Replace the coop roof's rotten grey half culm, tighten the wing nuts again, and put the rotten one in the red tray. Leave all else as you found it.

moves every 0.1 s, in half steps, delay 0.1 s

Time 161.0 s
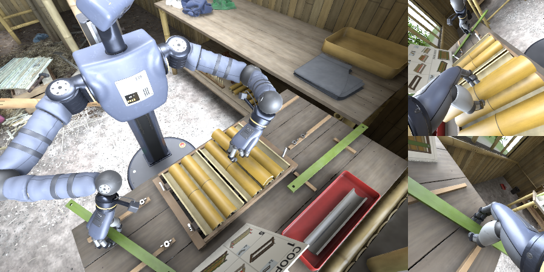C552 R410689294500600500453500412025t516527624i523567625m507566625r490542557l478541551e342635317 L518668358502600498579499562042t515481624i524425626m506424625r490458556l478459551e540647446

L418524436498500498500
L442532454498500498500
L468532475
L488530490
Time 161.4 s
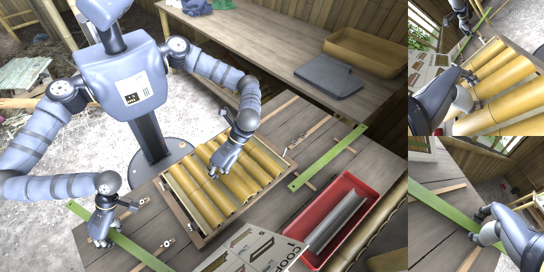C552 R410689294500600500453500412025t516527624i523567625m507566625r490542556l478542551e342635317 L502674345503600497578499562042t515481624i524425625m506424625r490458556l478459551e535651432

L498528498
L499522504
L496510509
L494502510
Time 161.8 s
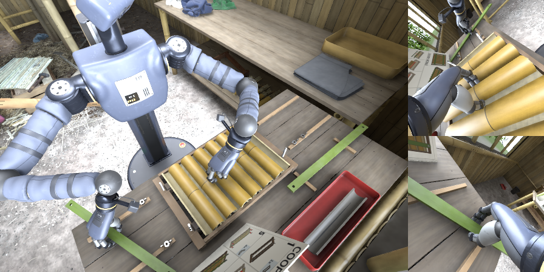C552 R411689294500600500453500412025t515527624i523567625m507566625r490542556l478542551e342635317 L501679345503600496578500562042t515481624i524425625m506424625r490458556l478459551e534653433

hold
hold
hold
Lt500489498i500506499m500506499
Lt499500500i500501500m500501500
